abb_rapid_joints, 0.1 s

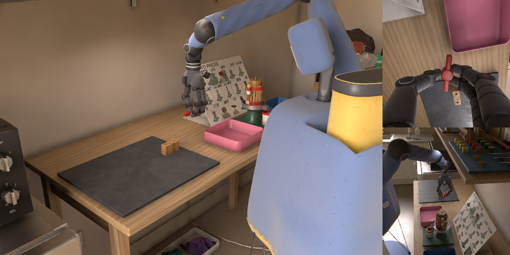R joints 144 4 -115 107 -52 45 9, 587 166 142, 1 0 -100, -99 -14 -1, 17, tips 0 -21 176, 15 19 178, -15 18 178. Torso joints 396. Base. Camera -702 816 645, 83 -41 -37, -45 -90 0
MoveAbsJ [144.4,3.7,-115.1,107.2,-52.1,45.2,9.0], vmax, fine, tool0;
g_MoveTo 16.8;
Set_thumb [0.0,-20.9,176.4];
Set_index [15.2,19.1,177.8];
Set_middle [-15.2,17.5,178.0];
Set_torso [396.0];
Set_base [0.0,0.0,0.0];

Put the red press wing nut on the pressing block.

MoveAbsJ [146.6,5.6,-116.6,109.6,-50.7,46.3,-0.9], vmax, fine, tool0;
g_MoveTo 1.9;
Set_thumb [0.0,-12.3,173.5];
Set_index [15.2,12.3,175.7];
Set_middle [-15.2,10.8,175.9];
Set_base [0.0,0.1,0.0];
